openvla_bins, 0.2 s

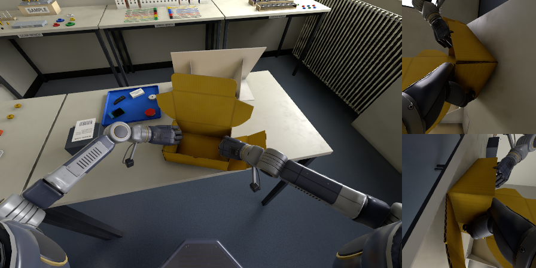R 111 50 706, 9 -18 98, -99 -9 8, 0, tips 15 35 124, 23 47 124, 6 47 125, -11 43 56, -22 42 51. L -122 16 725, 17 -5 98, -98 -14 16, 20, tips 15 -33 123, 21 -69 125, 4 -67 124, -12 -64 122, -28 -66 109. Base. Head 0 52. Camera 1464, 0 -62 -78

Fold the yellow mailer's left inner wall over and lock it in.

128 128 128 128 128 128 0 128 128 128 128 128 128 128 129 129 128 128 128 128 128 128 128 126 124 128 128 128 12 128 127 128 128 129 128 128 128 128 128 128 128 128 128 128 128 128 128 128 128
